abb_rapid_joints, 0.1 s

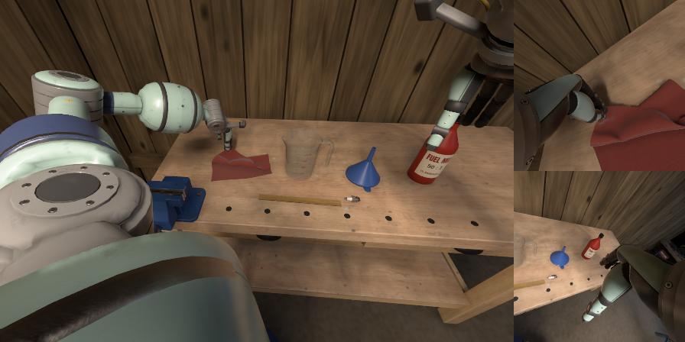R joints 115 5 -90 90 -102 90 -94, 524 101 366, 0 0 -100, 100 0 0, 96, tips 15 -12 123, 21 106 124, 4 106 125, -13 107 122. L joints 74 89 -98 92 48 -50 77, 457 659 53, -1 1 -100, -63 -78 0, 0, tips 16 -42 125, 24 -49 125, 7 -47 125, -10 -42 56. Torso joints 483. Camera 104 64 555, 47 57 -68, 76 -65 -1
T_ROB_R: MoveAbsJ [115.4,4.5,-89.6,90.4,-102.3,89.6,-94.2], vmax, fine, tool0;
T_ROB_R: g_MoveTo 96.0;
T_ROB_R: Set_thumb [14.9,-12.0,123.1];
T_ROB_R: Set_index [21.1,105.6,124.2];
T_ROB_R: Set_middle [3.9,106.3,125.3];
T_ROB_R: Set_ring [-12.6,106.7,121.6];
T_ROB_L: MoveAbsJ [74.1,88.9,-97.6,92.1,48.2,-50.1,76.8], vmax, fine, tool0;
T_ROB_L: g_MoveTo 0.0;
T_ROB_L: Set_thumb [15.5,-42.4,124.7];
T_ROB_L: Set_index [23.6,-48.8,125.3];
T_ROB_L: Set_middle [6.9,-46.7,125.3];
T_ROB_L: Set_ring [-9.8,-42.5,56.0];
Set_torso [483.1];

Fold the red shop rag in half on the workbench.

T_ROB_L: MoveAbsJ [73.5,94.8,-97.3,98.9,49.1,-45.8,69.4], vmax, fine, tool0;
T_ROB_L: Set_thumb [16.0,-55.8,119.8];
T_ROB_L: Set_index [22.0,-42.9,123.0];
T_ROB_L: Set_middle [5.8,-40.4,122.3];
T_ROB_L: Set_ring [-9.8,-42.0,56.1];
